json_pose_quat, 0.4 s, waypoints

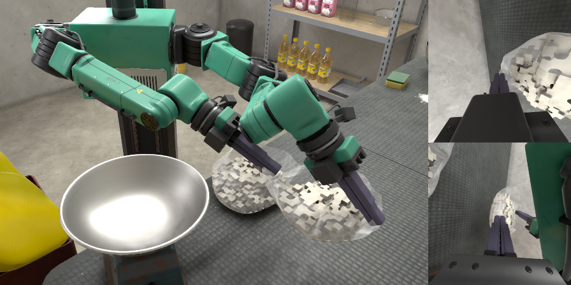R 494 361 200, 40 80 -45, 30 35 89, 0. L 619 510 202, 30 61 -74, -48 -57 -67, 0. Camera 1081 264 644, -83 -2 -55, -3 100 1
{"right": {"position": [0.494, 0.361, 0.200], "rotation": [0.092, 0.240, 0.816, 0.517], "gripper": 0.000}, "left": {"position": [0.619, 0.510, 0.202], "rotation": [0.360, -0.884, 0.293, -0.051], "gripper": 0.000}}

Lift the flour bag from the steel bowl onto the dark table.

{"right": {"position": [0.497, 0.360, 0.118], "rotation": [0.093, 0.241, 0.816, 0.517]}, "left": {"position": [0.620, 0.513, 0.123], "rotation": [0.353, -0.886, 0.296, -0.047]}}
